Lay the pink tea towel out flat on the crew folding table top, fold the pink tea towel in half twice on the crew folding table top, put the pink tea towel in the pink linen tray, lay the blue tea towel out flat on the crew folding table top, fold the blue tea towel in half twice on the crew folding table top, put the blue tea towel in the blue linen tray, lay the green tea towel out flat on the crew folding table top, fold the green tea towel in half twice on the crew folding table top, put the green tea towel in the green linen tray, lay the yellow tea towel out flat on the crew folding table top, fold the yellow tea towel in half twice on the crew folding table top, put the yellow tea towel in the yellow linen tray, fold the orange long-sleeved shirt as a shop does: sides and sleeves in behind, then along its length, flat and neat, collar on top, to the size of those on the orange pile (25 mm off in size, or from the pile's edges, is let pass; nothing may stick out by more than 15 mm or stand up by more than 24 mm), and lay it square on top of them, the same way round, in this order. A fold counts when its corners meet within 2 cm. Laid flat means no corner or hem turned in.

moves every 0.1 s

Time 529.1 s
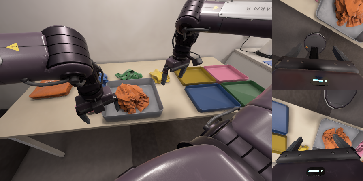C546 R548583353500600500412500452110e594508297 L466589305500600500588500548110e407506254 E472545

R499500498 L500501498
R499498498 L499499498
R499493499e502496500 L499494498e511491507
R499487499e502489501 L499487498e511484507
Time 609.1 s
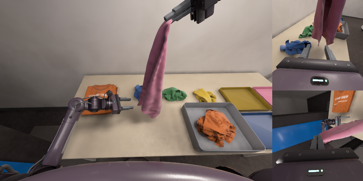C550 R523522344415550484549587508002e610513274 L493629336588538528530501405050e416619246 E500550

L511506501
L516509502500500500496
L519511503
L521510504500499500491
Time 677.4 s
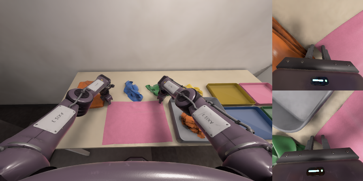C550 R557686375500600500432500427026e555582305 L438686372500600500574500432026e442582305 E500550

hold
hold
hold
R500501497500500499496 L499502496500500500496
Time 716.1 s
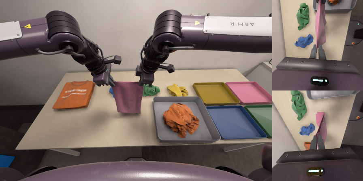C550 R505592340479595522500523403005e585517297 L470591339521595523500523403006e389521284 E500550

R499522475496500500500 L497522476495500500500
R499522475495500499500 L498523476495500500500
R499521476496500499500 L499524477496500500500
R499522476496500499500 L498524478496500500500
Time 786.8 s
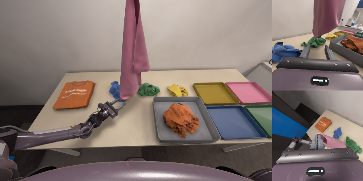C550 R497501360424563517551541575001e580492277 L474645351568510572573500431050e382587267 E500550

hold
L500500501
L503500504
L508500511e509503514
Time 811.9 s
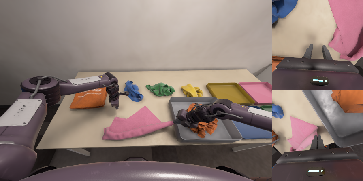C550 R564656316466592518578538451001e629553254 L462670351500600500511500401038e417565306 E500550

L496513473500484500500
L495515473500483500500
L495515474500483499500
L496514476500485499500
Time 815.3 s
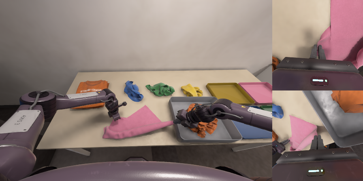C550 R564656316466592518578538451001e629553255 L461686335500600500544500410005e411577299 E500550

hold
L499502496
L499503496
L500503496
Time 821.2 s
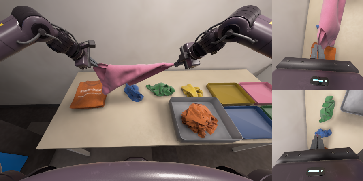C550 R557583372478584550521554419001e618534278 L443583371522584550513548413002e383538278 E500550

hold
hold
hold
hold
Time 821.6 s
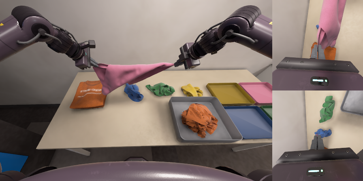C550 R557583372478584550521554419001e618534278 L443583371522584550513548413002e383538278 E500550

hold
hold
R499504498500499502500 L501494498501500499500
R498509498501497504500 L503486497501500498500
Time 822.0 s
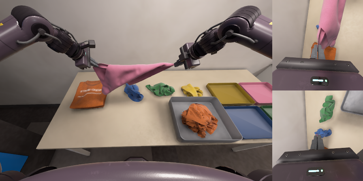C550 R557583372478584550521554419001e618534277 L443583371522584550513548413002e383538278 E500550

R494516497502494507500 L506472497502499497500
R491522496502491510500 L510460497503499496500
R490525495503489512500 L512454496503499494500e506481501
R489527495504489513500e508515489 L513453496503499494500e506476499
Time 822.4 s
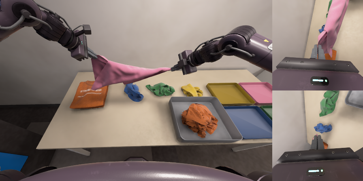C550 R554590371463579549523559422001e622541273 L446569370526581553517550415002e384533278 E500550

R487528495503489514500 L513453495503499494500e507474497
R485528495503489514500 L513455494503499494500e507478499
R479528495502490514500 L515459496503499493500e509483502
R472526496501492515500 L518465498503499494500
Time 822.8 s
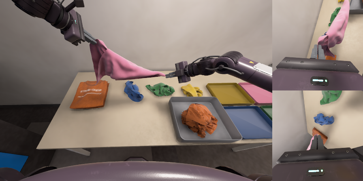C550 R547604370438565543522567429001e623548271 L453547369534575557524552418002e386524277 E500550

R465525497500494517500 L521470498503499495500
R460523497499495517500 L525473497502499495500
R457523495498495517500 L526476495502499495500
R456523495498496517500 L526476494503499495500
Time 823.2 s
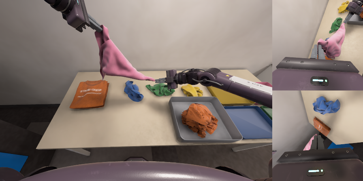C550 R530614368420548536511570429001e620556277 L464534368538570560529553420002e390519279 E500550

R457523496498496518500e481526521 L526476494503499494500
R458523496498496518500 L526476495502499495500
R460522495498496516500 L525477496502499495500
R464520495499496515500 L523480497502499495500
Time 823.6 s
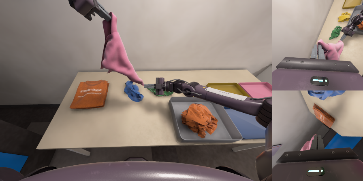C550 R512624367408528529498568427001e611570285 L475524366542565563535553422002e395515282 E500550

R473514497499498511500 L516485497502499497500
R483509497499499507500 L510490496
R492504498 L505495496501500499500
hold
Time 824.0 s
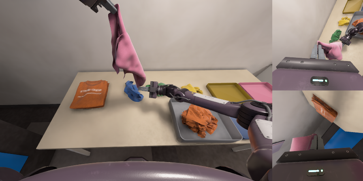C550 R504628366405517526491567426001e605578287 L480519366544563564537553423002e398513283 E500550

hold
hold
hold
hold
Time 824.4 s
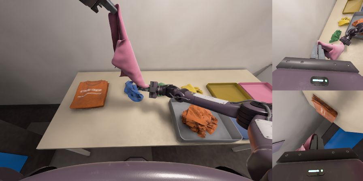C550 R504628366405517526491567426001e605578287 L480519366544563564537553423002e398513283 E500550

hold
hold
hold
hold
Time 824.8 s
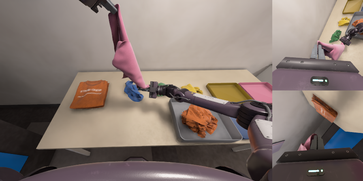C550 R504628366405517526491567426001e605578287 L480519366544563564537553424002e398513283 E500550

hold
hold
hold
hold
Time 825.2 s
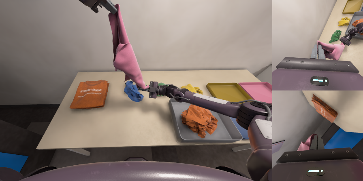C550 R504628366405517526491567426001e605578287 L480519366544563564537553424002e398513283 E500550

hold
hold
hold
hold
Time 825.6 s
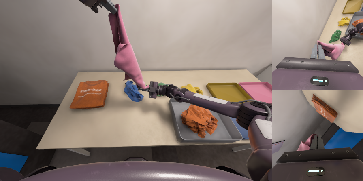C550 R504628366405517526491567426001e605578287 L480519366544563564537553424002e398513283 E500550

hold
hold
hold
hold
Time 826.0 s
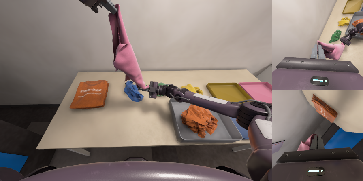C550 R504628366405517526491567426001e605578287 L480519366544563564537553424002e398513283 E500550

hold
hold
hold
hold
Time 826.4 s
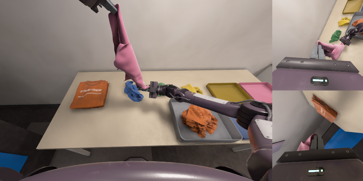C550 R504628366405517526491567426001e605578287 L480519366544563564537553424002e398513283 E500550

hold
hold
hold
hold
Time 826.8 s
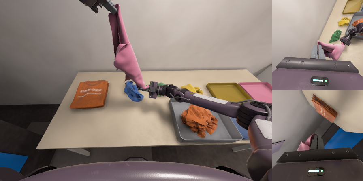C550 R504628366405517526491567426001e605578287 L480519366544563564537553424002e398513283 E500550

hold
hold
R497500499 L506500498500500498500
R493499499500500501500 L514501498500500497500
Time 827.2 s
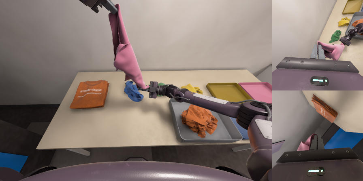C550 R503628366405517526491567426001e605578288 L481519366544562564537552423002e399513284 E500550

R486497497 L528502499500500496500e514495509
R480495495500500502500 L541503500500500494500e520495513
R475492494501500503500 L550504501501500492500e524497517
R473492493500500503500 L552506500501500492500
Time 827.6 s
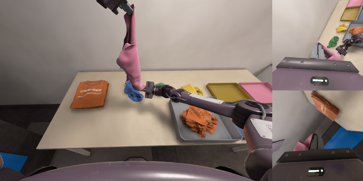C550 R495626365404514526490567426001e602580289 L498520367549558564541549423002e405512289 E500550

R472492493500500503500 L552505499500500492500
R472493493 L550505498500500492500
R473492493500500502500 L548504497500500492500
R477493493500501503500 L544504497500500492500e526499511
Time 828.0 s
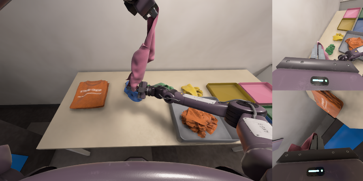C550 R483622362404511526487566426001e598582291 L520522367556553564547544423002e417513296 E500550

R483495494 L533502497501500494500e520498507
R489499495 L520500497501500496500
R494501497 L509498497
R496504497
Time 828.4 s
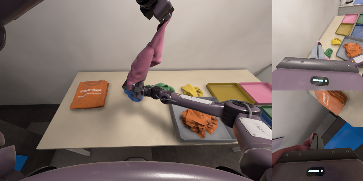C550 R478620361404508527485566426001e596583292 L530524367558550564549542424002e423512298 E500550

hold
hold
R499505497500499499500
hold
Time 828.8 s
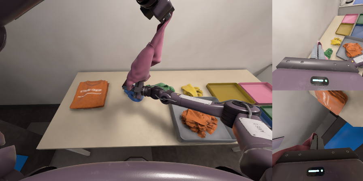C550 R478620361404507527485566427001e596583292 L530523367558550564549542424002e423512298 E500550

hold
R499505498
hold
hold
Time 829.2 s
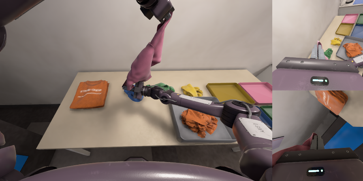C550 R478620361404507526485566427001e596583292 L530523367558550564549542424002e423512298 E500550

hold
hold
hold
hold
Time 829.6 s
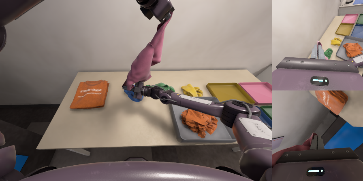C550 R478620361404507526485566427001e596583292 L530523367558550564549542424002e423512298 E500550

hold
hold
hold
hold
hold
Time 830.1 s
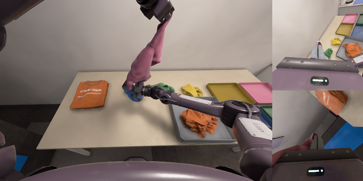C550 R478620361404507526485566427001e596583292 L530523367558550564549542424002e423512298 E500550

R500503497
R501502497
R502499498e502492503
R503496497
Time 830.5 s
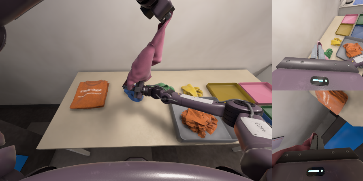C550 R479618361404507526485566427001e597582292 L530523366558550564549542424002e423512298 E500550

R503497498
R502499499
hold
hold
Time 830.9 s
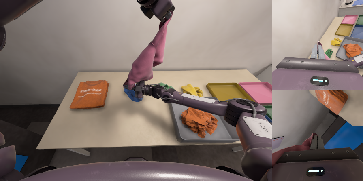C550 R480617361404508526486566426001e598581292 L530523366559549564549542424002e423512298 E500550

hold
hold
hold
hold
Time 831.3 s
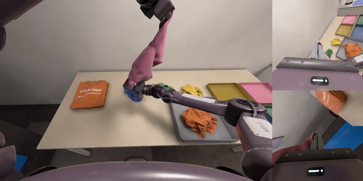C550 R480617360404508526486566426001e598581292 L530523366559549564549542424002e423512298 E500550

R503501499 L492500498500500501500
R508503499500500499500 L483500498500500502500
R515505500500500498500 L469500498500500504500
R521506501500500498500 L457500499500500506500
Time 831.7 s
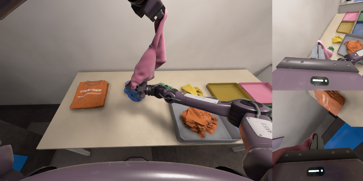C550 R485619361404510526487566426001e600580291 L520523366556552564547544424002e418513296 E500550

R527508502500500497500 L448500500500500507500
R528509502500500497500 L444500500500500508500e474499484
R529508503500500497500 L444500499500500509500e476497482
R529507503500500497500 L446499499500499508500
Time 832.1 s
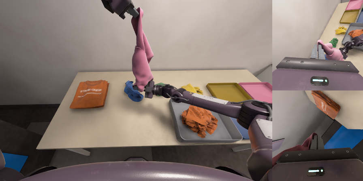C550 R498622362405514526490567426001e605577287 L497522367550558565541549424002e405513289 E500550

R530505503500500497500 L448501499500499508500
R530502503501501495500 L450504498499500508500
R533494502501502491500 L457510497499501507500
R535488500501503487500e520468489 L465516497499501506500
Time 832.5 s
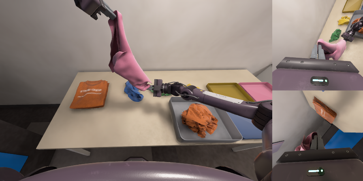C550 R512621364407524529495568427001e612572283 L477525366544564564535553423002e396516283 E500550

R538483499502504484500 L471520497498501506500
R539480498503504483500 L474521497498501505500
R540479497502504483500 L475522497498501505500e492503491
R539479497502504483500 L474522497498501505500e492499487
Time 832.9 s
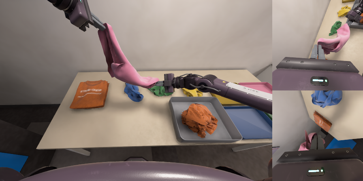C550 R527614364417543535506570429001e621558275 L467533366540568561531553421002e390519279 E500550

R539479498502504483500 L473521496498501505500e492501489
R539478500502504483500 L473523496498501505500
R535477500501505483500 L475527497498501505500
R529475500500507483500 L478531498497501506500
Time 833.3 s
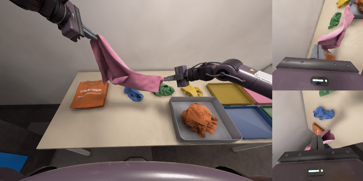C550 R546602364435563543520568430001e626550267 L454544365535574558525552418002e385522274 E500550

R522472499499509485500 L483535498497501506500
R516469499498510486500 L488540497497501506500
R512468499497511486500e493479512 L489541496497501507500
R509468499496511486500 L489541496497501507500
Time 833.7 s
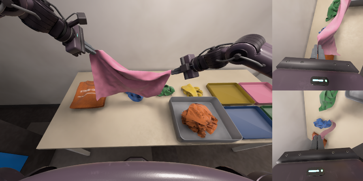C550 R553589363457576549523561424001e625543267 L449561364528580554518550416002e383527273 E500550

R508469498496511487500 L489541495497501506500e498506500
R507471498497511488500 L490537495498501505500e498505500
R505478498498508491500 L493527495499501504500
R502487498499505495500 L497516496499501503500
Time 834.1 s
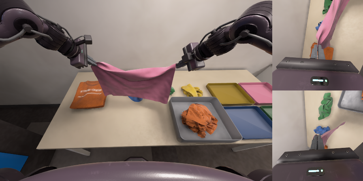C550 R556578363476583550521555419001e622535272 L445576363523583551514549414002e381531273 E500550

R501495498 L499507498
R501499498500500499500
hold
hold
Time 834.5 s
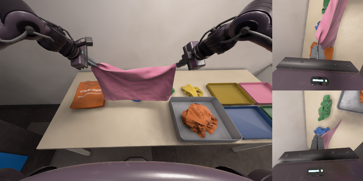C550 R556577363478583550521555419001e620534273 L445577363522583550513549414002e381531273 E500550

R499500499
hold
L500501498
hold
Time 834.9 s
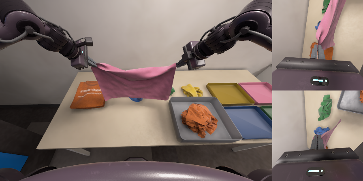C550 R556577363478583550521555419001e620534273 L445577363522583550513549414002e381531273 E500550

hold
hold
hold
hold
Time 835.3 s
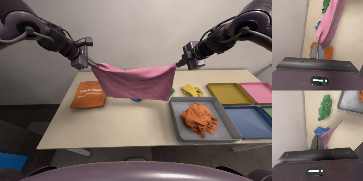C550 R556577363478583550521555419001e620534273 L445577363522583550513549414002e381531273 E500550

hold
R499491533 L499491532
R498484561e465479540 L498484561
R497499549e472482528 L499499548
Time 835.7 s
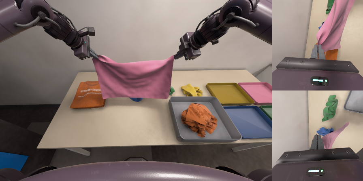C550 R555573379477583550521555419001e613530283 L445572379523584550513548413002e388528282 E500550

R500513513e494495506 L500514512
R502505460e518504479 L500504459
R502490420501500500500e530507460 L500488417501500500500e469505458
R503485405e529510454 L498484402e470507452
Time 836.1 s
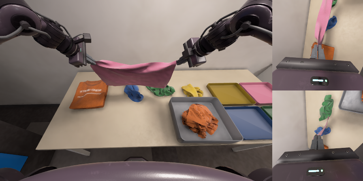C550 R556575364478584550521554419001e619531272 L445574363522583551513549414002e381530271 E500550

R502498424e522512462 L499497422
R501517454e513512475 L500516454
R500515507e499494500 L502515508e503492502
R501498558e481472527 L501498560e520470529
